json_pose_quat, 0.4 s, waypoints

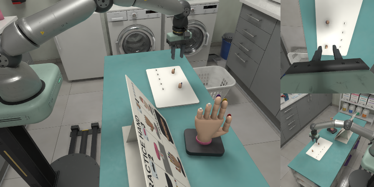R 716 209 150, 0 0 -100, -99 -15 0, 36. Base. Camera 450 -626 623, 6 77 -64, 99 -12 -5
{"arm": {"position": [0.716, 0.209, 0.150], "rotation": [0.000, 0.758, -0.652, -0.003], "gripper": 0.036}, "base": [0.000, 0.000, 0.000]}

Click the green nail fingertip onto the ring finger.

{"arm": {"position": [0.715, 0.265, 0.072], "rotation": [-0.002, 0.707, -0.707, 0.001]}}
